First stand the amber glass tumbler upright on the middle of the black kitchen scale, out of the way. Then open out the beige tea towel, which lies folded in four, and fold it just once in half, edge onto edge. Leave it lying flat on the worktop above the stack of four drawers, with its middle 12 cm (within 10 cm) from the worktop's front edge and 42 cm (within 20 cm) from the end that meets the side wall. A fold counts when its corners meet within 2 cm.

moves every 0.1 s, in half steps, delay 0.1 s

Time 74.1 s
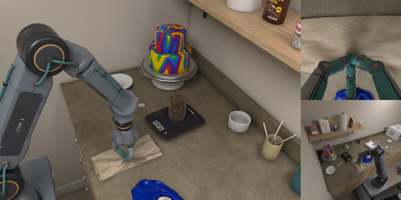C539 R481703426502600496600498494001t500495648i506504648m489507647e438580401

R496462509t500513492i484490489m515491491
Rt500523485i473483478m526484481
Rt500528480i467480469m532481473
hold
Rm531481474
R500498498i468480470
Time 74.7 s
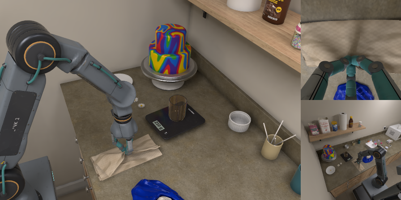C539 R481699427502600496600498494000t500495648i505504648m490506646e435579400

hold
R500492500
R495458507
R493420514498500500500
R490388520
R488376523496500499500
R487374525
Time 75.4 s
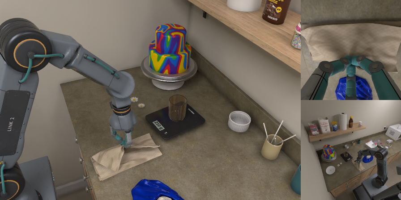C539 R480686430502600495600498494000t500495648i505504648m490506646e426575396

R485372528496500499500
R484370530494500499500
R484366532491500498500
R483366536491500498500
R480370543491500496500
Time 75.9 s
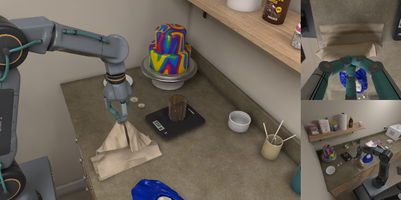C539 R477662435504600492600496495000t500495648i505504648m490506646e419572393

R470390561487500497500
R460416584485500495500
R452462604482500493500
R448504615482500493500
R448540617482500493500
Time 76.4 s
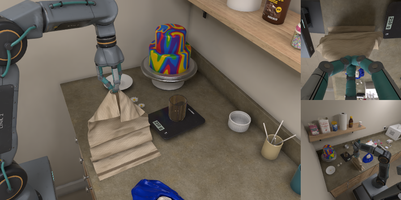C539 R470641451508598482600491496000t500495647i505504648m490506646e417574403

R449562612482500493500
R452578606487500495500
R455588599491500494500
R457596590493500495500
R458600586493500497500
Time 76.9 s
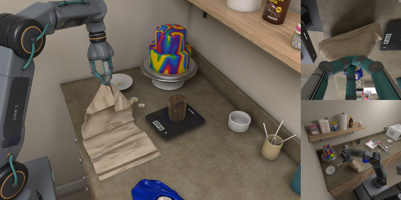C539 R460655474512595471599486497000t500496647i505504648m490506646e419584424

R460604584493500497500
R461604581493500497500
R465602577495500497500
R467598570
R472592563
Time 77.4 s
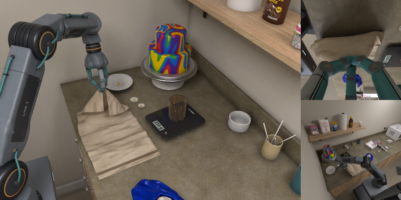C539 R453675490514593466599484497000t500496647i505504648m490506646e419595439

R473586557500500500500
R476582552
R477580548
R480574543
R481566539
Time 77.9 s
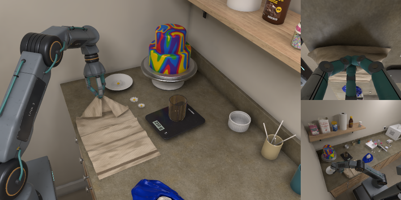C539 R447693502514592465599484497000t500496647i505504648m490506646e418610452

R484556532
R489546525
R493528514
R497512507
hold
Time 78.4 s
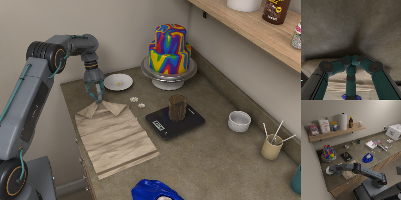C539 R444705509514593465599484497000t500496647i505504648m490506646e417620459

hold
hold
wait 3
Rt500525483i470481473m529483477
Rt500509492i486490487m515491489
Rt500489498i507503497m496502498
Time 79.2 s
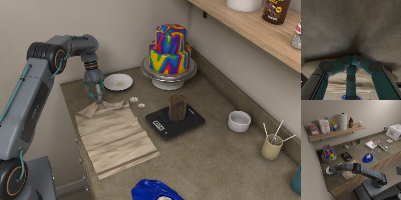C539 R444705509514593465599484497000t500495647i505504648m490506646e417620459

Rt500484500i517509499m488507500
Rt500483500i519511500m486509501
Rt500485501i514508502
Rt500493500i506503501m495503501
Ri501500500m499500500
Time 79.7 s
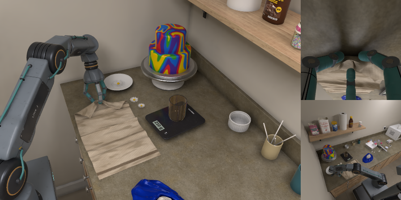C539 R444705509514593465599484497036t500474647i523513646m477513646e417620459

Ri499500500m501499500
hold
R496500503506500501500
R493502514518500507500
R489500525527500511500
R486492533533500514500
R484476534533500514500
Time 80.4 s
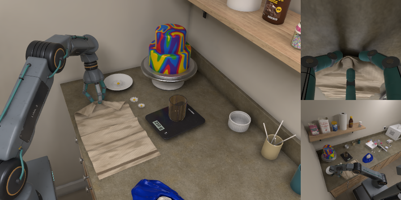C539 R443706512511596474599488496035t500474647i522513646m478513646e418616456

R487454527533500514500
R495434513531500514500
R503418493527500513500
R507422482522500510500
R507446484
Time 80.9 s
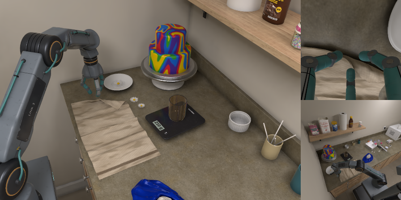C539 R441695516502600496600498494035t500474647i522513646m478512646e419603447

hold
R501492496
hold
hold
hold
